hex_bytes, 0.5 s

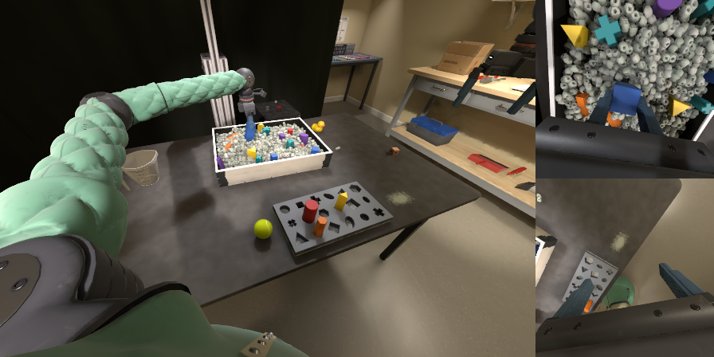R 593 187 494, 0 100 0, 91 0 -41, 110. L -89 417 858, 6 100 3, 26 2 -97, 40. Base. Head 24 42. Camera 587, 0 68 73, 100 0 0

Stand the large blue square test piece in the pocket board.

7FE7F97FC80080080000077D7FD59A83EA145F1DA9800800800800800
